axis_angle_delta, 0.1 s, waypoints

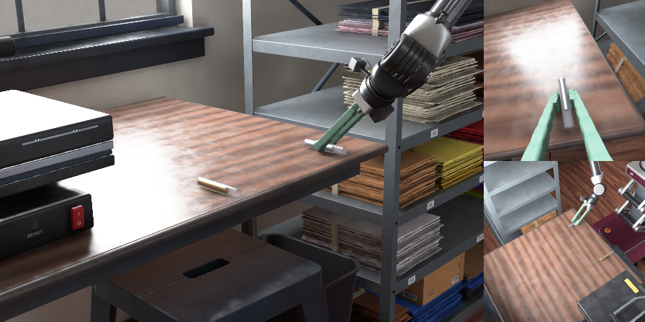R 635 -21 744, 70 0 -71, 0 -100 0, 16. Camera -288 1145 1184, 67 -67 -31, -71 -70 -3

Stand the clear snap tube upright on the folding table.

position: 0.0 0.0 0.0; rotation: 0.60 -0.74 -0.30 0.4; gripper: 0.6
